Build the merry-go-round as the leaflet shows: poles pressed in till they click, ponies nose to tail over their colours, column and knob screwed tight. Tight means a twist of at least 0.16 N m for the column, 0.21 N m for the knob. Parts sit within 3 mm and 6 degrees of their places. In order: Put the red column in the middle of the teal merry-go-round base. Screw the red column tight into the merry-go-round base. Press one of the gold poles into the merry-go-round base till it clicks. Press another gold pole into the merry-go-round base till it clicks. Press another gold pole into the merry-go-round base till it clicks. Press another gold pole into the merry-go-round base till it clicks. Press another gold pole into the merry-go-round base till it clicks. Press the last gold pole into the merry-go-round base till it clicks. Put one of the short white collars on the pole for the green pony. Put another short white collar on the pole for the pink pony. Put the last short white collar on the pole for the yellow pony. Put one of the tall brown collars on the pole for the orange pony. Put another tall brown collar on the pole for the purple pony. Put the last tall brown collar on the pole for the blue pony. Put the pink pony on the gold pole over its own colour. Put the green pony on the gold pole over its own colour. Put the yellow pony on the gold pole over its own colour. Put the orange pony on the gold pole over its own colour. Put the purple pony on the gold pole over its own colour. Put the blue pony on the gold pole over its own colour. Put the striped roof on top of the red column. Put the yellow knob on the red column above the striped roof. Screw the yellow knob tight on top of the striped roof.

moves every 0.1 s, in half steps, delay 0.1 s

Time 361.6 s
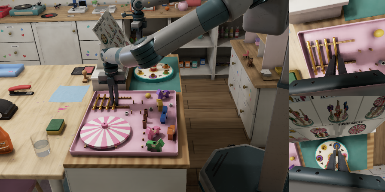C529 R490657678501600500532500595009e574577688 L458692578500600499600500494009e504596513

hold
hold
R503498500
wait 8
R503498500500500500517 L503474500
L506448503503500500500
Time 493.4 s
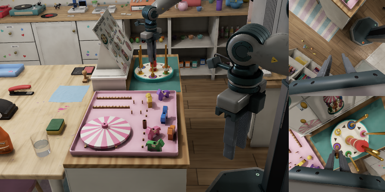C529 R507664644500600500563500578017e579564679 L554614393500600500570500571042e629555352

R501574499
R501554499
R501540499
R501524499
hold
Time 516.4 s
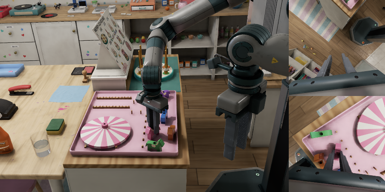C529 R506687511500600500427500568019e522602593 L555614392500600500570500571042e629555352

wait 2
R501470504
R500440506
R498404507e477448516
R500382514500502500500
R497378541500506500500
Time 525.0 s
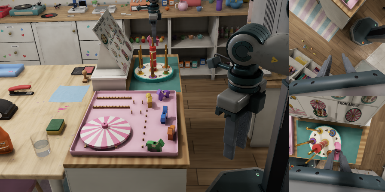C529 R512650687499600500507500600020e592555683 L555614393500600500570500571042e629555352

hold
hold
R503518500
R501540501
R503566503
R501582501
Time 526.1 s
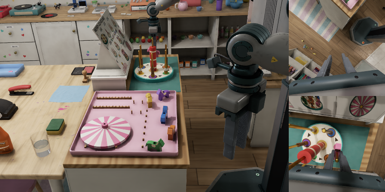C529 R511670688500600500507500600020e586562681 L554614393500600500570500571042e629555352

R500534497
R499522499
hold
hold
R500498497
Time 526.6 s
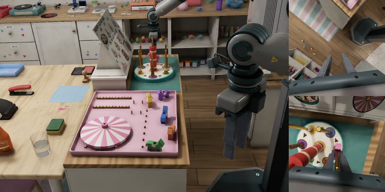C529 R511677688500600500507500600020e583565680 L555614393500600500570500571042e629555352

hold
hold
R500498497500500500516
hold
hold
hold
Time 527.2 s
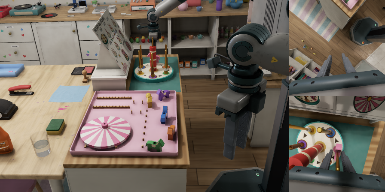C529 R511678687500600500507500600036e583566680 L554614393500600500570500571042e629555352

R503482500
R503456500
R501424501
R503392500
R503370500
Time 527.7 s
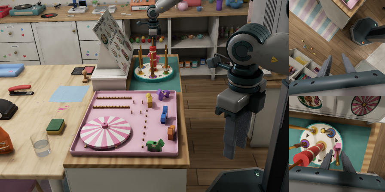C529 R511672687500600500507500600036e585563681 L554614393500600500570500571042e629555352

R506358497
R505354490500500500503
R505356479500502500500
R503370456499504499495
R504394425499508499500
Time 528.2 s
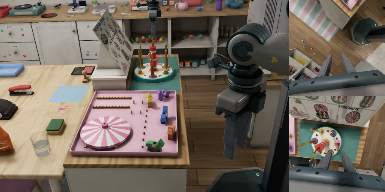C529 R511642685499600501507499600037e593553684 L555614393500600500570500571042e629555352

R503424395499508499500
R503456371499508499500
R502480359500506500500
R499496353499506499500
R499504353499506499500
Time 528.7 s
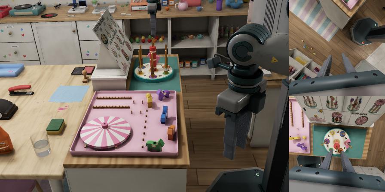C529 R511630663500600501513499599034e594552684 L555614392500600500570500571042e629555352

R502510356499508499500e444524487
R503518354
R503524354500506500500
R500528354500506500500
R499528356499508501500
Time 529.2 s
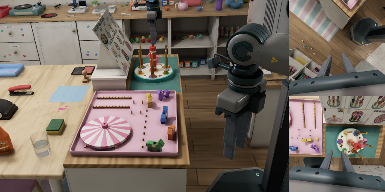C529 R511633633500600501517499599034e583557681 L555614393500600500570500571042e629555352

R497528357497508500500
R497528360497508500500
R499528361e404546442
R500528360500506500500
R500528360500506500500
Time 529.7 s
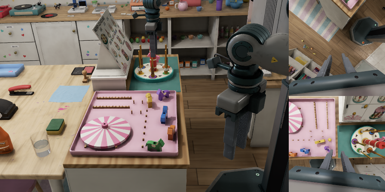C529 R510640605500600500522500598034e565567672 L554614392500600500570500571042e629555352

R500528360500508500500
R499530361
R497530357499506501500
R496528356499508501500e409546394
R497526354499508501500e413544387
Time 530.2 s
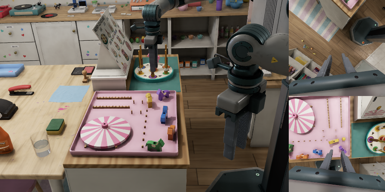C529 R509646576500600501527499596034e545577655 L554614392500600500570500571042e629555352

R499522356499508501500
R499524358499506501500
R500526360500506500500
R499530358500506500500
R500532354499506501500
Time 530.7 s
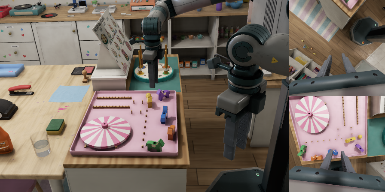C529 R508651550500600501531499595034e529586632 L555614392500600500570500571042e629555352

R502538353499506501500
R505538356499506501500
R506532360499508501500
R503526363499508501500
R499524361499508501500
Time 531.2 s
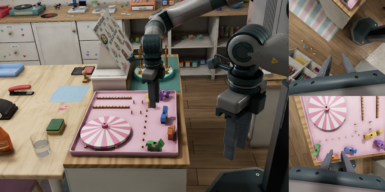C529 R508659517501600501536499593034e521595603 L555614392500600500570500571042e629554352

R496530364499506501500e491514365
R498540370499506501500
R498550395
R498560428
R497552462
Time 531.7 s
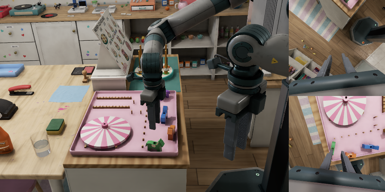C529 R507667491501600501540499592034e520599577 L555614392500600500570500571042e629555352

R499534487
hold
R500504503499502501500
hold
hold
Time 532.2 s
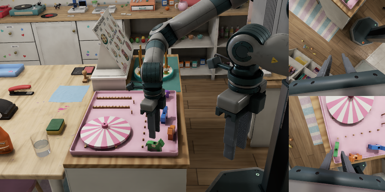C529 R507673488500600501541499591034e521602572 L555614392500600500570500571042e629555352

R501498501
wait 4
R501498504
hold
hold
hold
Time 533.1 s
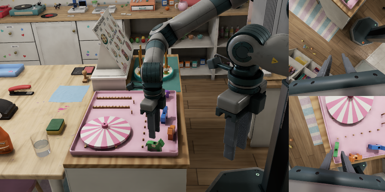C529 R507673488500600500541500591034e521602572 L555614392500600500570500571042e629555352

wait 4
R503516497500502500500
R502534493500504500500
R503552492
R502556496
R501556499
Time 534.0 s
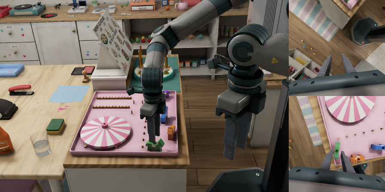C529 R507677487500600501542499591034e523604571 L555614392500600500570500571042e629555352

R501552501
R501536501
hold
hold
hold
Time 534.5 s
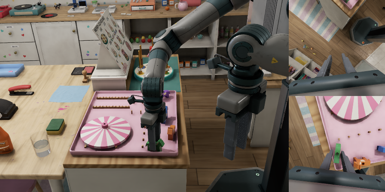C529 R507687487500600501543499590034e525608569 L555614392500600500570500571042e629555352

R501498501499500501466
hold
hold
R501498501500500500500
hold
hold
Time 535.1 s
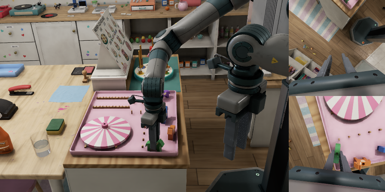C529 R507687487500600500543500590020e525608569 L555614392500600500570500571042e629555352

hold
R503472503
R504442502
R504404504
R507382513500498500500
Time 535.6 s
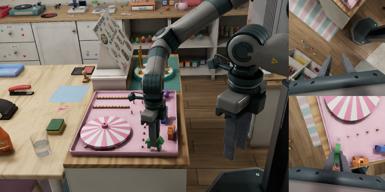C529 R507682487500600500543500590020e524607570 L555614392500600500570500571042e629555352

R509380541500490500500
R510394575501482499500
R509420609501474499500
R511446632501470499500
R515464645500466497500
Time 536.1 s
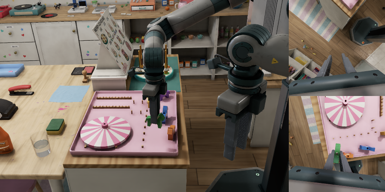C529 R508662496499600500535500594020e519598581 L555614392500600500570500571042e629555352

R521476651501466499500
R522478652501464499500
R522476652501464499500
R521474651501464499500e534458641
R519474652501464499500e542454641
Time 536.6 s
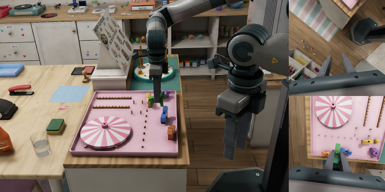C529 R512656528499600500509500600020e522592610 L555614392500600500570500571042e629554352

R515474653501464499500e551450639
R514474655501466499500e561448638
R512474653501466499500
R511472652501466499500
R512472650501464499500
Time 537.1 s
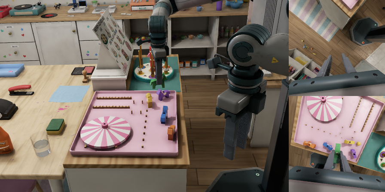C529 R514651559499600500485500599020e532582639 L555614392500600500570500571042e629554352

R512472648500464500500
R515476648500464500500
R517478649500466500500
R518476651501466499500
R517472649501466499500
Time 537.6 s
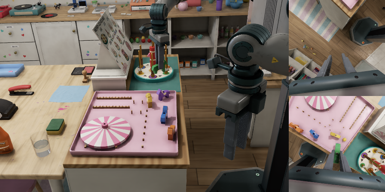C529 R516646589499600500461500592020e552572663 L555614392500600500570500571042e629554352

R518470648501466499500
R521472645500466500500
R522476646500464500500
R522480646500464500500
R521486648500464500500
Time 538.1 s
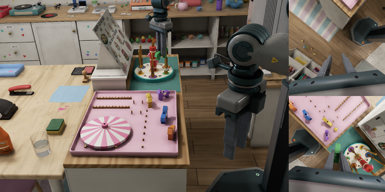C529 R520641615500600500442500581020e576561678 L555614392500600500570500571042e629554352

R519492649501466501500
R518496651501466501500
R514498646503466500500
R510502625503470500500
R510504598503476500500
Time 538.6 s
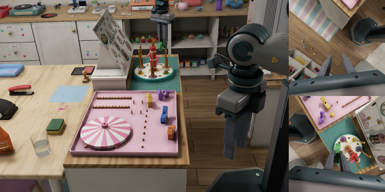C529 R523640648500600500422500563020e596552684 L555614393500600500570500571042e629555352

R505504561
R505500531500492500500
hold
hold
hold
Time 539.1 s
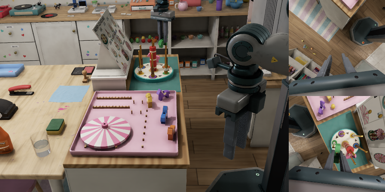C529 R524640658500600500417500556020e601549685 L554614393500600500570500571042e629555352

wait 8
R502500496
hold
hold
hold
hold
hold
hold
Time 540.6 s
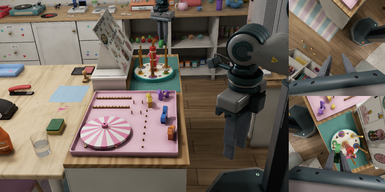C529 R524641658500600500417500556020e601549685 L555614393500600500570500571042e629555352

hold
R509512492
R516526485
R523536478
R522538477499500501500
R519534482
R514530489
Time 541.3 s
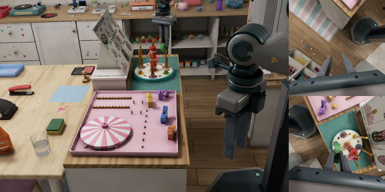C529 R526646655500600500417500556020e601550685 L555614393500600500570500571042e629555352

R509524495
R504520496
hold
hold
hold
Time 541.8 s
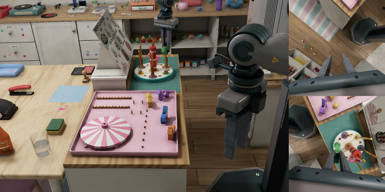C529 R528649654499600500417499556020e601550685 L555614392500600500570500571042e629555352

hold
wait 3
R503506500
R503498500
R503496500
R501496501
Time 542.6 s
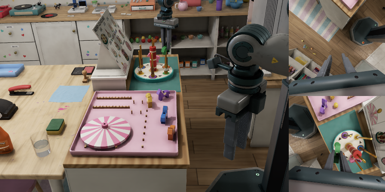C529 R528649654499600500417499556020e601550685 L554614392500600500570500571042e629555352

hold
hold
R503502500
R503506500
R503512500
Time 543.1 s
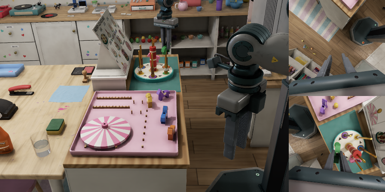C529 R528649654500600500417500556020e601550685 L555614392500600500570500571042e629555352

R503514500
R503516500
hold
hold
hold
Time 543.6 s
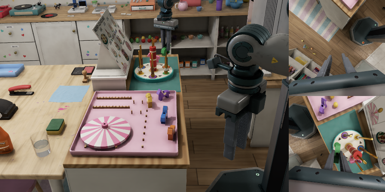C529 R527651654499600500417499556020e600550685 L555614392500600500570500571042e629555352

hold
hold
R506516500
R506540503
R506566503
